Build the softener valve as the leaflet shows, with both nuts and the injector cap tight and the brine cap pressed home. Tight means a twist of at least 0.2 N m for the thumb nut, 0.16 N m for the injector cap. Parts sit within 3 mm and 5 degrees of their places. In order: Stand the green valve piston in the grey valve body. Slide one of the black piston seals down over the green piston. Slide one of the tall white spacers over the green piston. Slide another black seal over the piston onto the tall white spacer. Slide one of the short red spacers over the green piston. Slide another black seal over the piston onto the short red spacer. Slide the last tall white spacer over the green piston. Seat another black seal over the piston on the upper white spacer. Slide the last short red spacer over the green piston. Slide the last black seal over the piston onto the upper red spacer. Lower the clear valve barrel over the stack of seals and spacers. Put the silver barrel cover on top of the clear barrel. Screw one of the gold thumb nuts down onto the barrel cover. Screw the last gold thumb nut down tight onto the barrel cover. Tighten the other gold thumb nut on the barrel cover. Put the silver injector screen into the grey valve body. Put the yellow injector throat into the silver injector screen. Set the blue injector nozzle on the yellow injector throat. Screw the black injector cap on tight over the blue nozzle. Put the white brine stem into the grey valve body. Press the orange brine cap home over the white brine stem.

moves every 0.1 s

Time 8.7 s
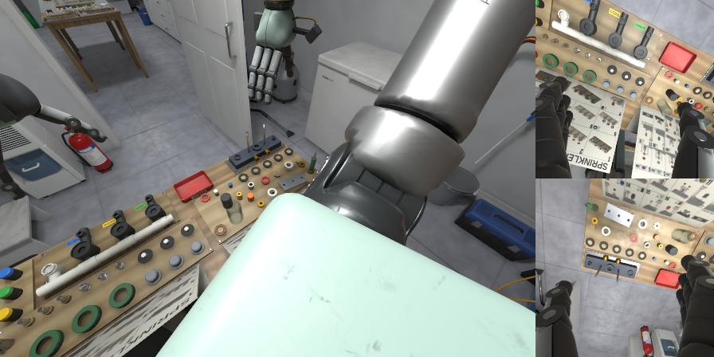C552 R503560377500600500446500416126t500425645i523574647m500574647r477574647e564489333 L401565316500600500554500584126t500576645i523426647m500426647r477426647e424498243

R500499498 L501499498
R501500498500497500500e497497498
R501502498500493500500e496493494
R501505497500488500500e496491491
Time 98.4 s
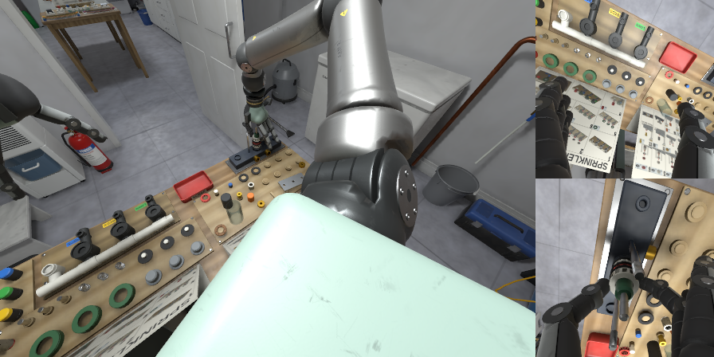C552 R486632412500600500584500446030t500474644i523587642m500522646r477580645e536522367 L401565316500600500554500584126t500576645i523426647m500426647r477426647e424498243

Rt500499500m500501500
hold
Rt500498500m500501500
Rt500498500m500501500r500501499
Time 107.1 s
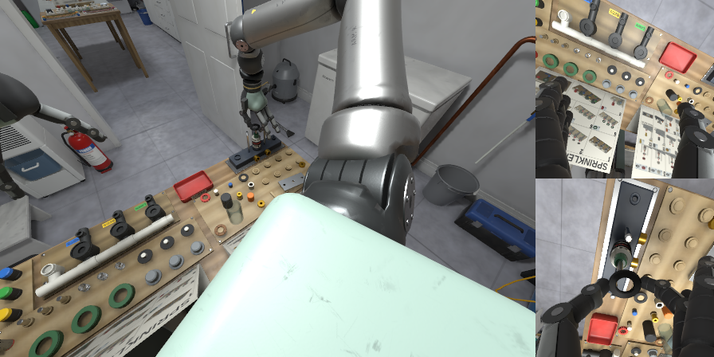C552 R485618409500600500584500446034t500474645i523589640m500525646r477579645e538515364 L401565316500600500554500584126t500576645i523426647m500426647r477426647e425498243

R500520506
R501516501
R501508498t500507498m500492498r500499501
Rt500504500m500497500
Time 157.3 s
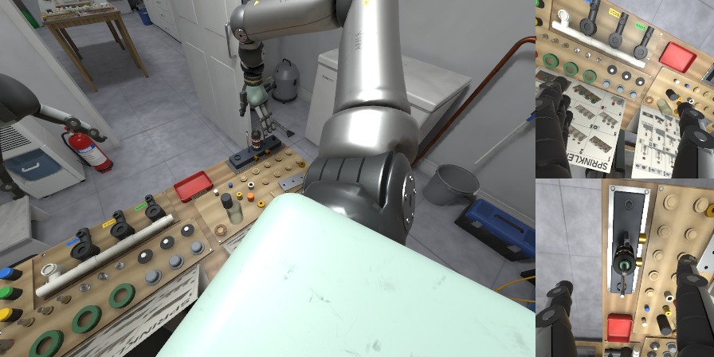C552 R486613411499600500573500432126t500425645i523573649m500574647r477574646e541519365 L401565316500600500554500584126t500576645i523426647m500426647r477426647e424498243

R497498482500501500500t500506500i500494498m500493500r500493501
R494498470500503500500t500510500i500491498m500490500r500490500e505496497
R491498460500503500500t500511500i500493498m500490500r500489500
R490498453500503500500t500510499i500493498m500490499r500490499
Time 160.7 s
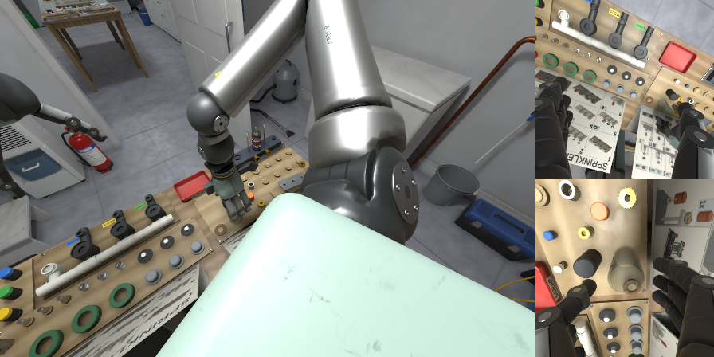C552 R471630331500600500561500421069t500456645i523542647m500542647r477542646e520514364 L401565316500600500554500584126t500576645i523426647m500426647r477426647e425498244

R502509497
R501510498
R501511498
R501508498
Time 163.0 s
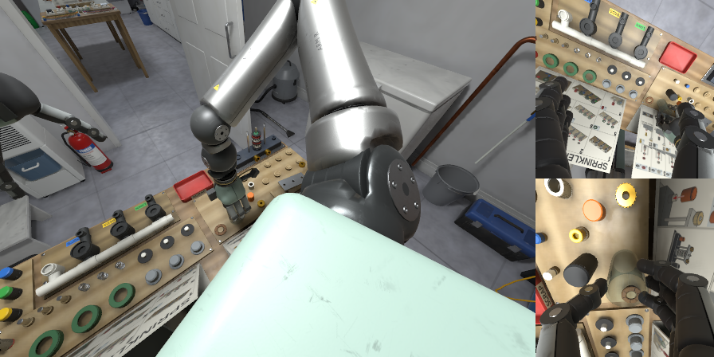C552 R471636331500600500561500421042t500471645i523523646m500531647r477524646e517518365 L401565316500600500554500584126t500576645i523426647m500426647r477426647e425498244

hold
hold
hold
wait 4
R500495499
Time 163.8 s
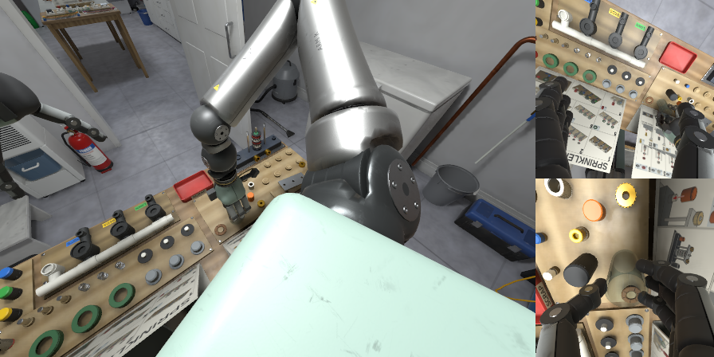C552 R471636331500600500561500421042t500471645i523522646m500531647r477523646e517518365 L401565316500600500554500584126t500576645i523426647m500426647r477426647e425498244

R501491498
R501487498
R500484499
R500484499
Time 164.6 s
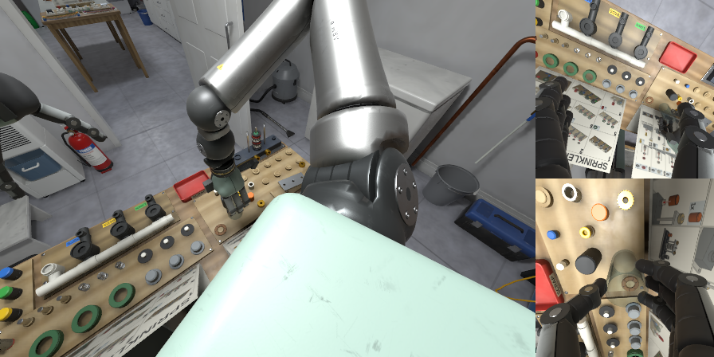C552 R471626330500600500561500421042t500471645i523522646m500531647r477523646e523512363 L401565316500600500554500584126t500576645i523426647m500426647r477426647e425498244

hold
hold
hold
R501489504
R502479510
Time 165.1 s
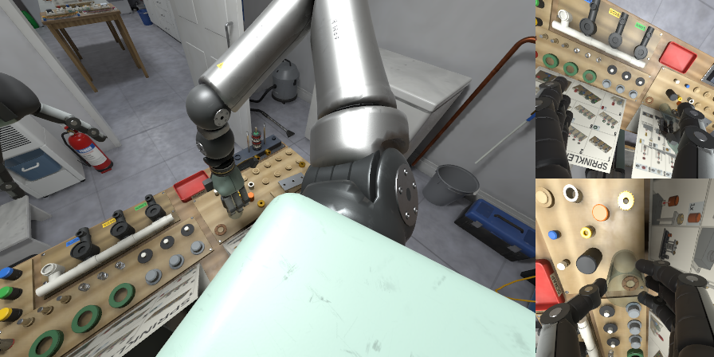C552 R471625331500600500561500421042t500471645i523522646m500531647r477523646e524511363 L401565316500600500554500584126t500576645i523426647m500426647r477426647e425498243

R504471515
R505468519
R505471526e530503499
R506479531
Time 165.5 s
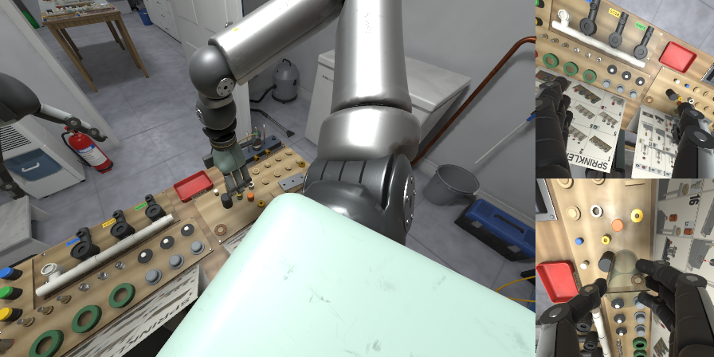C552 R472613339500600500561500421042t500471645i523522646m500531647r477523646e538510362 L401565316500600500554500584126t500576645i523426647m500426647r477426647e425498244

R508486535
R508489536500500499500e517502497
R509489537e513492493
R509487538500500500500e509485490
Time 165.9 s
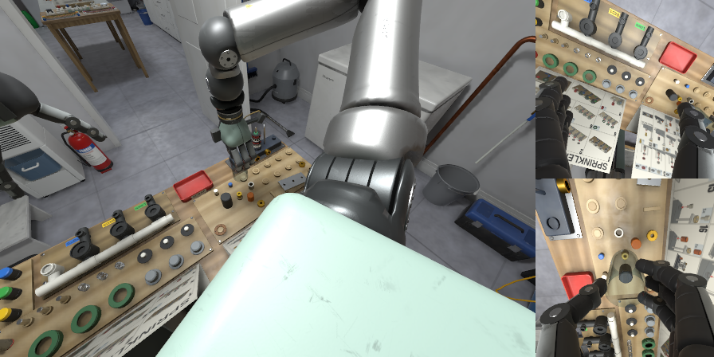C552 R476607357500600499561499421042t500471645i523522646m500531647r477523646e547511360 L401565316500600500554500584126t500576645i523426647m500426647r477426647e425498243

R509486538
R509487538
R508488537e497488493
R508488537500500499500
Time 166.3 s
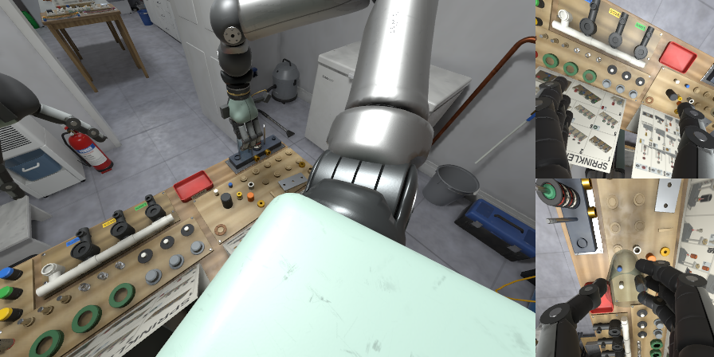C552 R479603372500600498561499421042t500471645i523522646m500531647r477523646e549507357 L401565316500600500554500584126t500576645i523426647m500426647r477426647e424498243

R508487538
R509489539
R508492539
R508495539
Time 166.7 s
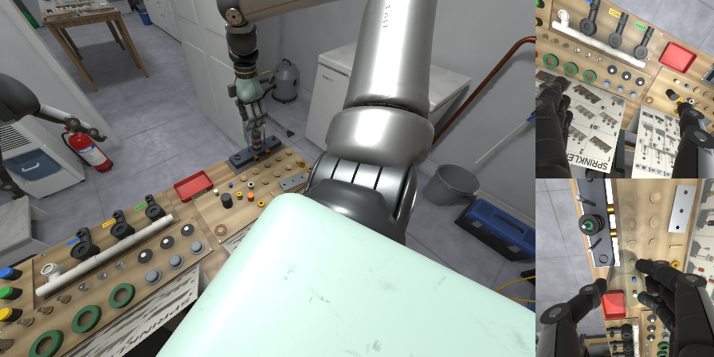C552 R483598390500600497561498421042t500471645i523522646m500531647r477523646e545504356 L401565316500600500554500584126t500576645i523426647m500426647r477426647e424498243

R507498539
R506501539
R504510532
R504520523
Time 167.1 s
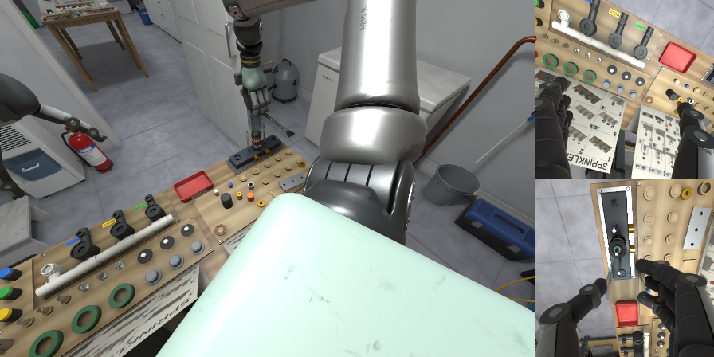C552 R486600409501600497562498421042t500471645i523521646m500531647r477523646e537505359 L401565316500600500554500584126t500576645i523426647m500426647r477426647e424498243

R502521511
R501516502
R500507498
R500501497
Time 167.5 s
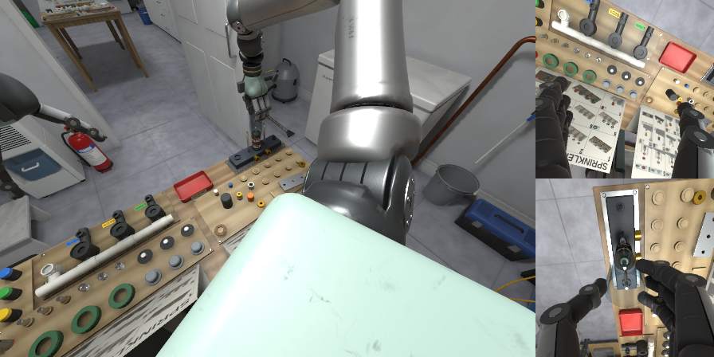C552 R486607412501600498561498421042t500471645i523521646m500531647r477523646e536509361 L401565316500600500554500584126t500576645i523426647m500426647r477426647e424498243

hold
hold
R501499499
hold
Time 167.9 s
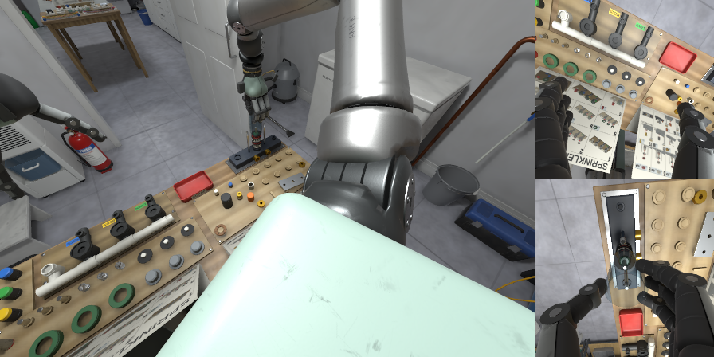C552 R486607412501600498561498421042t500471645i523521646m500531647r477523646e536509361 L401565316500600500554500584126t500576645i523426647m500426647r477426647e424498243

hold
R501498498
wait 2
R501501498
R500504498
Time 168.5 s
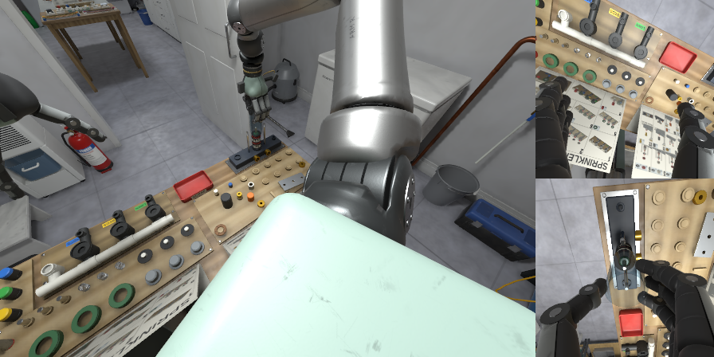C552 R486607412501600498561498421042t500471645i523521646m500531647r477523646e536509361 L401565316500600500554500584126t500576645i523426647m500426647r477426647e424498243

R500505498
R500505498
R500505498
R500505498
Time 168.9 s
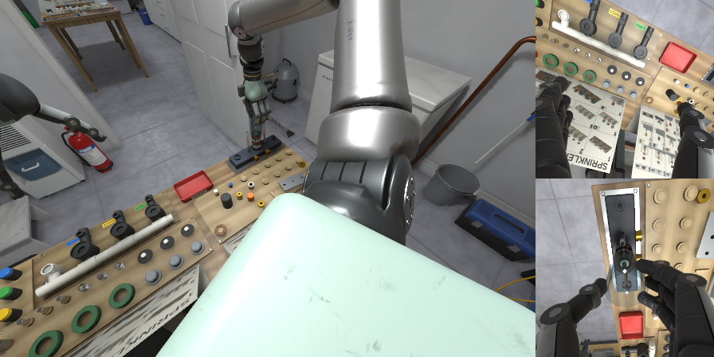C552 R486610412501600498561498421042t500471645i523521646m500531647r477523646e536510362 L401565316500600500554500584126t500576645i523426647m500426647r477426647e424498243

R501505498
R501504499
Ri500498500m500485496r500498500
hold
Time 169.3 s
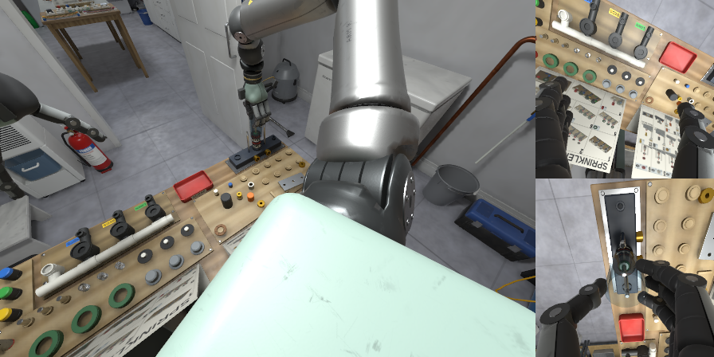C552 R486612412501600498561498421042t500471645i523522646m500531647r477523646e536511362 L401565316500600500554500584126t500576645i523426647m500426647r477426647e424498243

R500500498
hold
hold
R500503498
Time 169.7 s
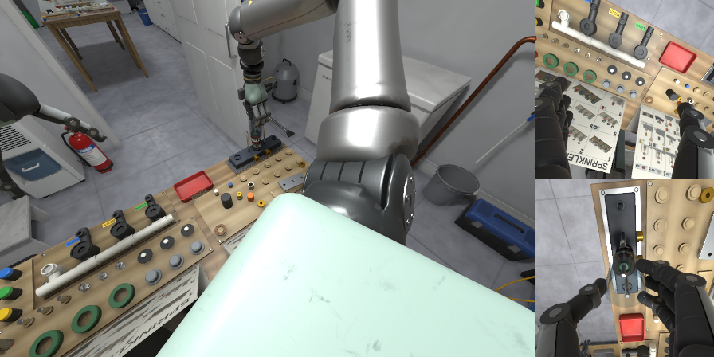C552 R486612412500600498561498421042t500471645i523522646m500531647r477523646e536512362 L401565316500600500554500584126t500576645i523426647m500426647r477426647e424498243

R500507498
R500509498t500512497i500496499r500496499
R499507499t500512497i500496499m500490499r500496499
R500507498
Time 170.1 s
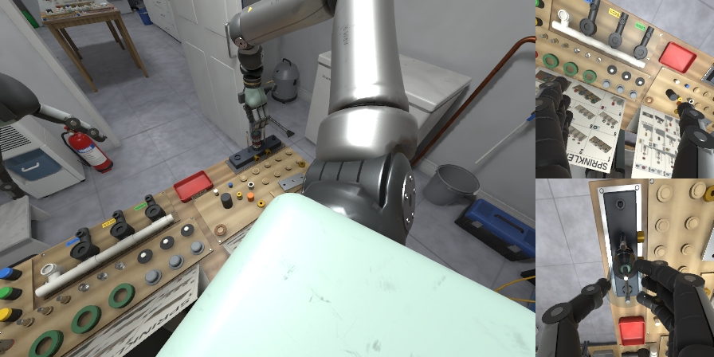C552 R486616412501600498561498421036t500474644i523520646m500528646r477521646e535513363 L401565316500600500554500584126t500576645i523426647m500426647r477426647e424498243

R500507498m500489498
R500507498t500512497r500497500
R501509499i500497500m500487498r500497500
R500508499
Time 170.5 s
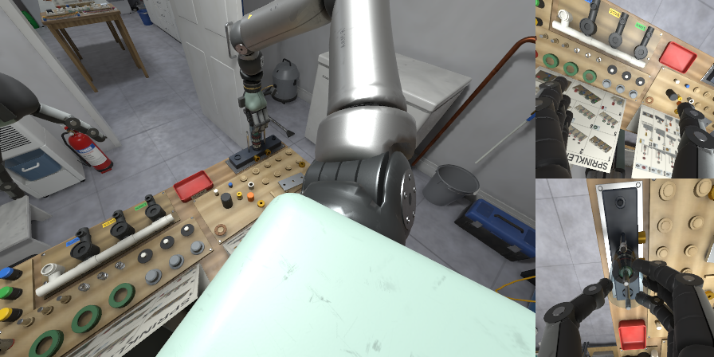C552 R485620412501600498561498421035t500476644i523518645m500530647r477519646e534515364 L401565316500600500554500584126t500576645i523426647m500426647r477426647e424498243

R500507499i500497499m500486497r500497499
R500506498
R501505497
R501503498
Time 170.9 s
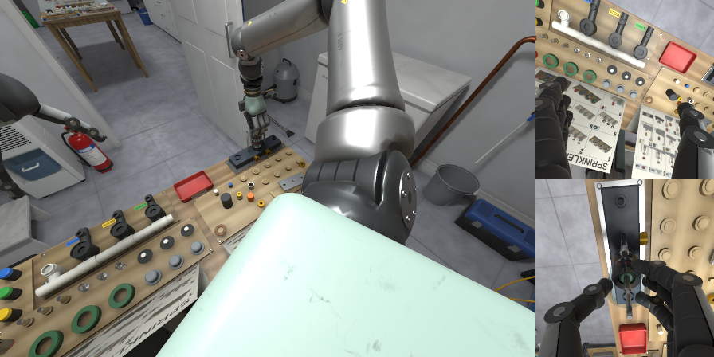C552 R485623412501600498562498421035t500476644i523518645m500529648r477519646e534516365 L401565316500600500554500584126t500576645i523426647m500426647r477426647e424498243

hold
hold
hold
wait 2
R500498497
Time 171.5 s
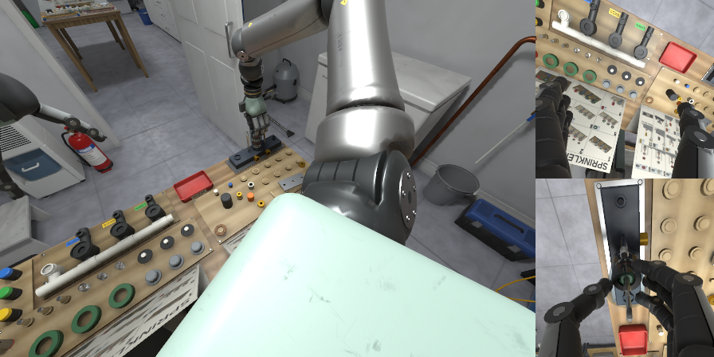C552 R485624412501600498561498421035t500476644i523518645m500529648r477519646e534517365 L401565316500600500554500584126t500576645i523426647m500426647r477426647e424498243

hold
R500498498
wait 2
R502500499t500506499i500499500m500493499r500499500
R503502499t500501500i500499500m500499500r500499500
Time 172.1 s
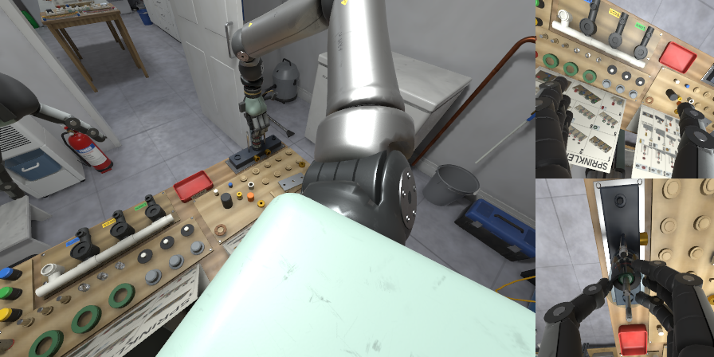C552 R486624412501600498561498421036t500476645i523518646m500530648r477519646e534517365 L401565316500600500554500584126t500576645i523426647m500426647r477426647e424498243

R502504498t500499500i500501500m500501500r500501500
R501504498
R501504498t500499500i500502500m500501500r500502500
R501504499t500499500i500502500m500501500r500502500
